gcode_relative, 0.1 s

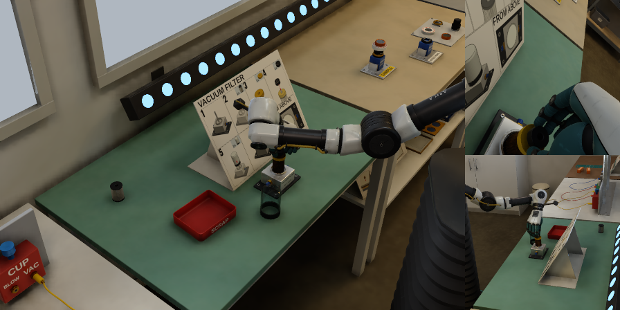R 537 -287 129, 0 0 -100, -53 -85 0, 23, tips 15 29 125, 21 67 126, 4 66 125, -12 64 121, -28 66 109. Base. Camera 424 1041 1161, 15 -77 -62, -98 -19 0

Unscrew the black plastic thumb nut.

G91 G1 X0.0 Y0.0 Z0.0 A0.0 B0.0 C0.0 S19.4
M100 (thumb) 0.5 5.0 -1.4
M100 (middle) -0.5 1.5 -0.5
